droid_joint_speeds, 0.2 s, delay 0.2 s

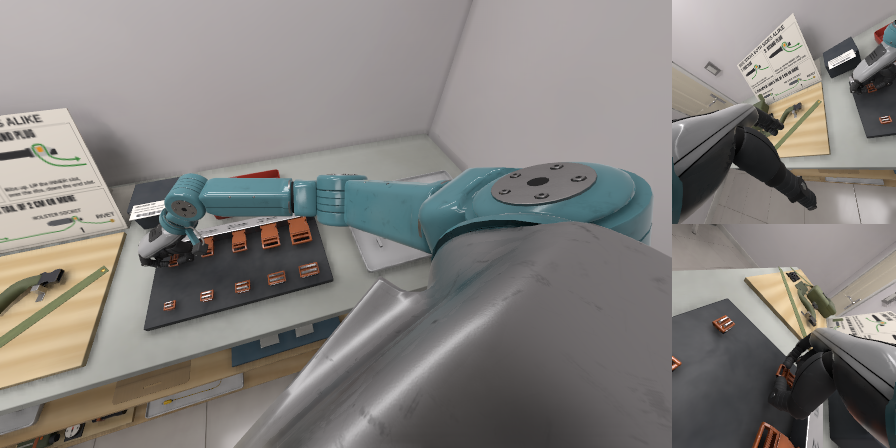R joints 60 15 -60 70 58 -53 -16, 583 -18 22, 9 2 -100, 54 84 6, 6, tips 18 32 106, 18 62 107, 7 44 63. L joints 52 36 -24 129 41 -115 44, 462 226 227, 0 0 -100, -100 0 0, 96, tips 15 12 123, 21 -106 124, 4 -106 125. Torso joints 329. Base. Head -49 52. Camera 110 -57 528, 41 -47 -78, -75 -66 0

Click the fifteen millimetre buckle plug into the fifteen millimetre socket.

[0.00, 0.00, 0.00, -0.02, 0.01, 0.00, -0.01, 1.00, 0.000, 0.000, 0.000, 0.000, 0.000, 0.000, 0.000, 0.000, 0.000, 0.00, 0.00, 0.00, 0.00, 0.00, 0.00, 0.00, 0.00, 0.000, 0.000, 0.000, 0.000, 0.000, 0.000, 0.000, 0.000, 0.000, 0.000, 0.000, 0.000, 0.00, 0.00, 0.00]
